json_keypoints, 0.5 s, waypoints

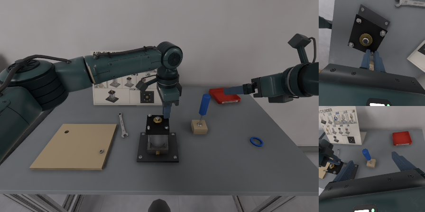R 483 -257 279, 77 28 -57, 34 -94 0, 110. L 499 -25 163, 0 0 -100, 98 21 0, 12. Base. Head 0 38. Camera 116 0 495, 79 0 -62, 0 -100 0
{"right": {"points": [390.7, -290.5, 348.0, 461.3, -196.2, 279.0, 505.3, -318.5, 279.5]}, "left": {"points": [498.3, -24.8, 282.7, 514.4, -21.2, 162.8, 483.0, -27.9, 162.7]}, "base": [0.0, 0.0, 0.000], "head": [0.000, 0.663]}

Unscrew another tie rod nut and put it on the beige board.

{"right": {"points": [390.9, -289.5, 348.1, 461.5, -195.2, 279.1, 505.6, -317.5, 279.6]}, "left": {"points": [498.7, -26.8, 284.7, 500.1, -16.6, 164.8, 497.3, -36.5, 164.7]}, "base": [-0.2, 0.1, 0.000], "head": [0.002, 0.661]}
